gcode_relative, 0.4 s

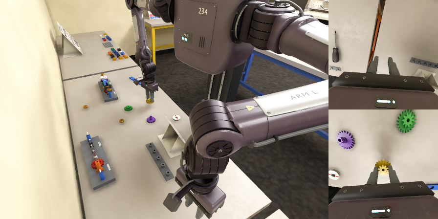R 113 -345 59, 0 0 -100, 11 -99 0, 29. L 429 343 212, 0 0 -100, 0 -100 0, 28. Base. Camera 630 475 699, -49 -63 -60, -79 61 0

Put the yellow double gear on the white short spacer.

T1 G91 G1 X64.2 Y32.2 Z15.2 A0.0 B-0.2 C6.2 S0.0
T2 G91 G1 X0.5 Y0.1 Z-0.2
